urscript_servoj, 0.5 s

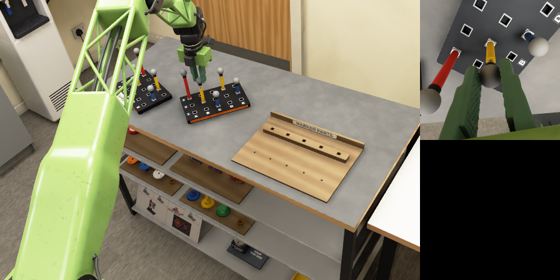R joints -18 67 67 0 46 21, 1025 312 114, 0 0 -100, -5 -100 0, 22. Torso joints 816. Base. Camera -50 -443 1034, 60 43 -68, 45 -88 -15
servoj([-0.3124, 1.1677, 1.1751, 0.0002, 0.8029, 0.3615])
rq_move(200)
set_torso([0.816])
set_base([0.000, 0.000, 0.0000])

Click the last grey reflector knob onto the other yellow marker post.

servoj([-0.3141, 1.1748, 1.1760, -0.0090, 0.7987, 0.3699])
rq_move(255)
